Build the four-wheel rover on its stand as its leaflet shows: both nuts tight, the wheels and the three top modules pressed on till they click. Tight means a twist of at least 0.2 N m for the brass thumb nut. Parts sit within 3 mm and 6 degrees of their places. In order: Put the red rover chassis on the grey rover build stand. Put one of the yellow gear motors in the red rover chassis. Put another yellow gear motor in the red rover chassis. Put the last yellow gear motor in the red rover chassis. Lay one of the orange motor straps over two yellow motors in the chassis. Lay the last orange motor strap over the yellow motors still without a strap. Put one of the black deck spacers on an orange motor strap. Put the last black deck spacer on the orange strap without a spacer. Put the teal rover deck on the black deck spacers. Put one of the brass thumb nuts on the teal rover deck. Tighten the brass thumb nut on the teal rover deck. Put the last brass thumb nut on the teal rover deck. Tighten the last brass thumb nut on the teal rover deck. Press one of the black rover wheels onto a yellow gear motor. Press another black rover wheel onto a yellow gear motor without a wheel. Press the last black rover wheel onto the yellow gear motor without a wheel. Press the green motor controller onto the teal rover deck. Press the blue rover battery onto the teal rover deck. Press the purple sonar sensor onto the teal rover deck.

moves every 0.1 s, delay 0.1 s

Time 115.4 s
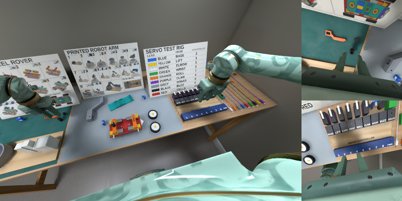C552 R566603330501600500597499526031e624539287 L369623318502600499596498526023e370552247

hold
L500500499
L500507500
L500514500
L500518500
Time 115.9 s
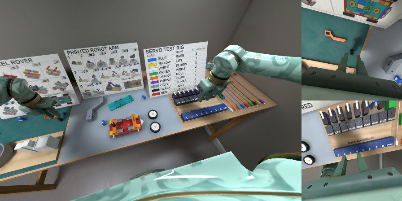C552 R566603330501600500597499526031e624539287 L369625318502600499596498526023e371553248

L500519500
L500515500
L501510499
L501504500
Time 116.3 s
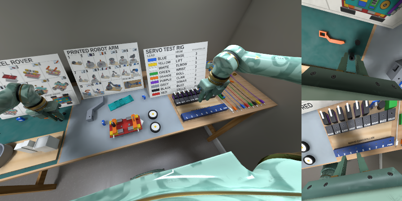C552 R566603330501600500597499526031e624539287 L369632318502600499596498526023e372556249

hold
L500500499
L500500499500500501485
hold
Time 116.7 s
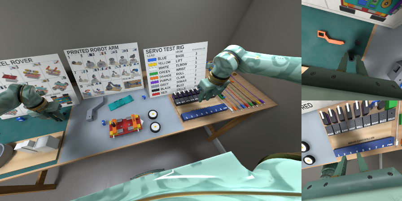C552 R566603330501600500597499526031e624539287 L369633318502600499596499526015e372557249

hold
hold
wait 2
L500492500
L500482500
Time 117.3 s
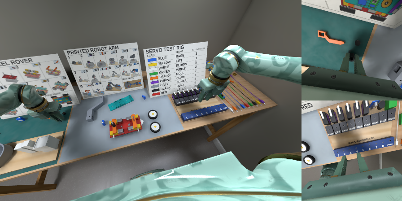C552 R566603330501600500597499526031e624539287 L369631318501600499596499526015e372556249

L500466500
L502455500
L510454499
L520462498
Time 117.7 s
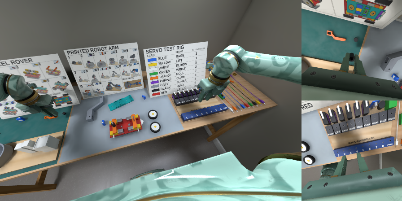C552 R566603330501600500597499526031e624539287 L371615318501600499596499526015e370549247

L536476496
L549488495
L557494494
L560495495
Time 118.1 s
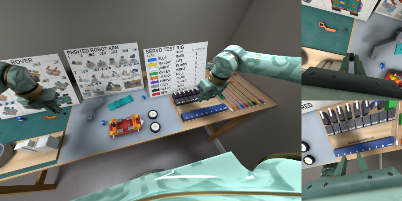C552 R566603330501600500597499526031e624539287 L389608316501600499596500526015e370547247

L561496495
L562497495
L561498494
L560497493
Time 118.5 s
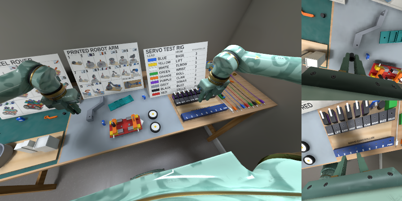C552 R566603330501600500597499526031e624539287 L415607314501600499596500526015e374548256

L560497493
L560497494
L560496495
L559496496
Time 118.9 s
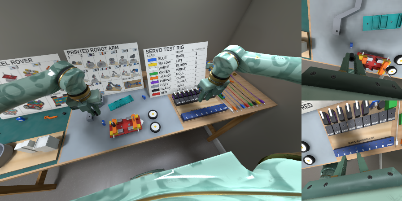C552 R566603330501600500597499526031e624539287 L441606312501600499596500526015e384551268

L559496496
L558497496
L556498495
L552498495
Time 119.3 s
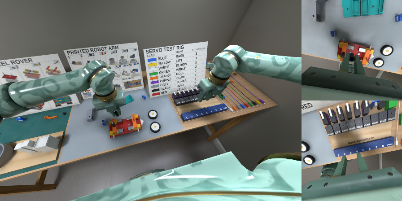C552 R566603330501600500597499526031e624539287 L465604310501600499596500527015e400552281

L539498495
L525499497
L511499498
L503500499
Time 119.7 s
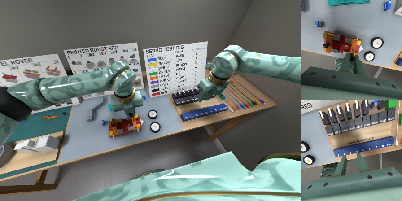C552 R566603330501600500597499526031e624539287 L477604309501600499596499526015e410553287

hold
hold
L500500501
L500502501
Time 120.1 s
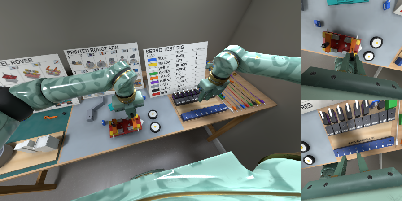C552 R566603330501600500597499526031e624539287 L478604309501600499596499526015e410553286

L500503501
L500504501
L500506500
L500506499
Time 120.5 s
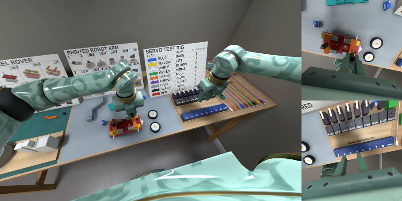C552 R566603330501600500597499526031e624539287 L478606309501600499596499526015e410554286

L499505499
hold
L500500500
hold
L500500500
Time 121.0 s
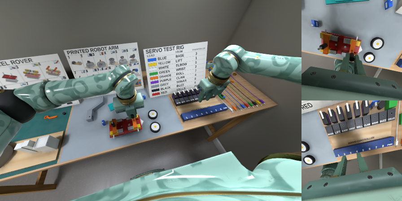C552 R566603330501600500597499526031e624539287 L478607309501600499596499526015e410555286

L500505500
L500512500
L500518500
L499521500
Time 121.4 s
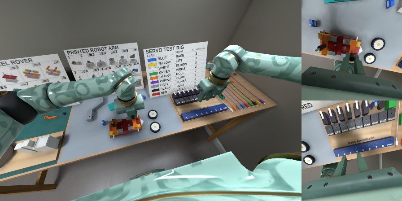C552 R566603330501600500597499526031e624539287 L478612309501600498596499526015e410558286

L499516500
L499510500
hold
hold
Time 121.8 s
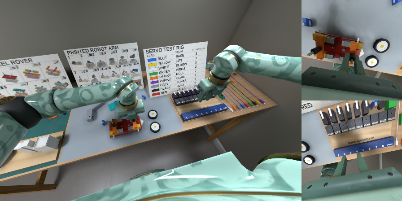C552 R566603330501600500597499526031e624539287 L478617309501600499596499526015e410560285

hold
L499501500500500500514
hold
hold
hold
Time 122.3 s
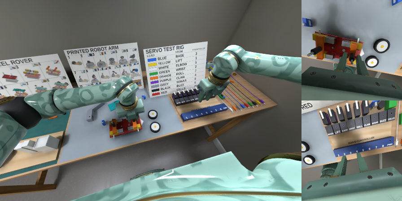C552 R566603330501600500597499526031e624539287 L477617309501600499596499526029e410561285

hold
hold
L500487500
L500475501
L499473501500499500500
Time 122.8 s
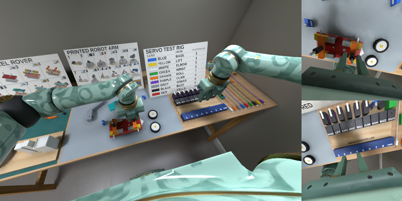C552 R566603330501600500597499526031e624539287 L477612310501600499596499526029e410557286

L498479501500496500500
L492488508500487500500
L486497517500477500540
L481503525500466500540
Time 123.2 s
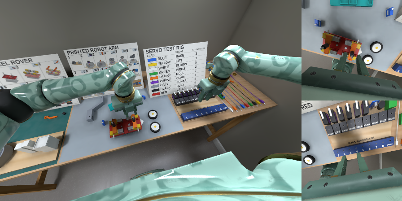C552 R566603330501600500597499526031e624539287 L474606313502600499590499544040e408555285

L478505529500459500533
L475505531500456500500
L473504532500455501500
L474503533500455501500e500502499
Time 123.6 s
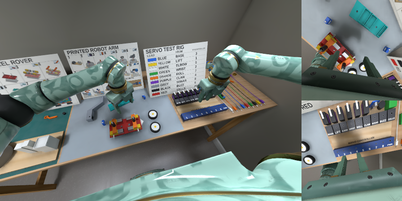C552 R566603330501600500597499526031e624539287 L464608326502600500546500589073e407558284

L475503534501455500500e502497501
L476503534501455500500e504496503
L476504533501456501500e507498504
L478505530501459501500e508497505
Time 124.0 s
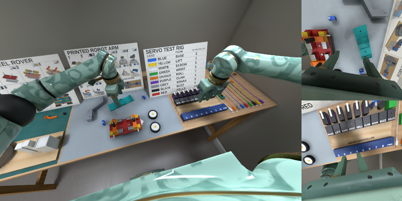C552 R566604330501600500597499526031e624539287 L454610340501600500482500598073e409557285

L481505525501465501500e509498504
L487510516501477500500
L493518508501488500500
L498526502
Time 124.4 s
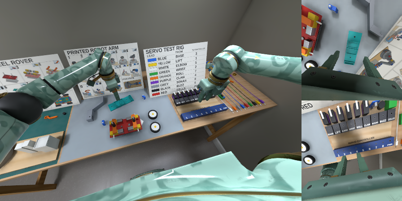C552 R566604330501600500597499526031e624539287 L448615348501600501447500585073e412559286

L500529501501499501500
L500524499
L500515499
L500506500
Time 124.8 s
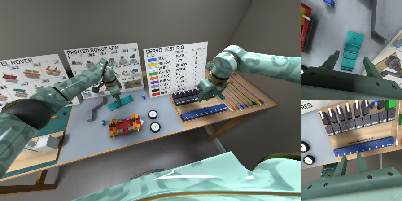C552 R566604330501600500597499526031e624539287 L448625348500600501446499584073e414564285

L501502499
hold
hold
L500506500
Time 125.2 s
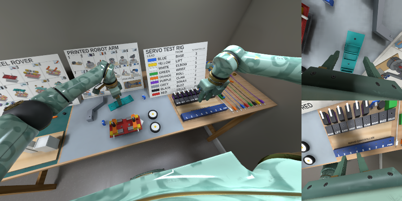C552 R566604330501600500597499526031e624539287 L448626348500600502446498584073e414565285

L501512500e502501501
L502517500e504503501
L501517500e505506499
L500514500
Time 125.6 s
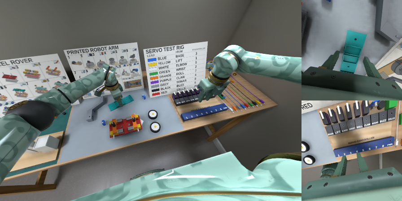C552 R566603330501600500597499526031e624539287 L449632348500600501446499584073e416566285

L500508500
hold
hold
hold
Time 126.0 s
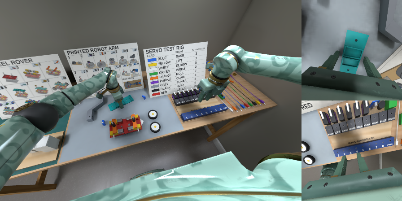C552 R566604330501600500597499526031e624539287 L449635348500600502446498584073e417567285

L500500500500500500472
hold
hold
L500499499
hold
